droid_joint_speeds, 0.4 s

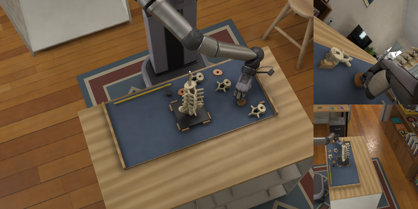R joints 65 -21 66 48 32 102 -46, 505 107 813, 32 -25 -92, 58 -71 40, 0, tips 18 37 67, 15 38 104, 5 37 63, -8 34 56. Torso joints 808. Base. Camera 1181 -386 2475, -43 8 -90, 33 94 -7

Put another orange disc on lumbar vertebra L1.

[0.00, 0.00, 0.00, 0.00, 0.00, 0.00, 0.00, 1.00, 0.000, 0.000, 0.000, 0.002, -0.002, -0.001, 0.000, 0.000, 0.000, 0.000, 0.000, 0.000, 0.000, 0.000, 0.000, 0.000]
